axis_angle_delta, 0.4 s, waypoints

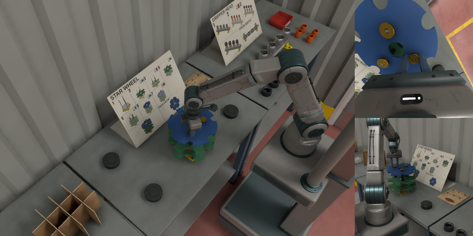R 432 333 202, 0 -1 -100, -82 57 0, 27. Base. Camera -12 969 1308, 38 -47 -80, -76 -65 1

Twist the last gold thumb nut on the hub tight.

position: 0.0 0.0 0.1; rotation: 0.00 0.00 1.00 41.5; gripper: 4.2
base: 0.0 0.0 0.0
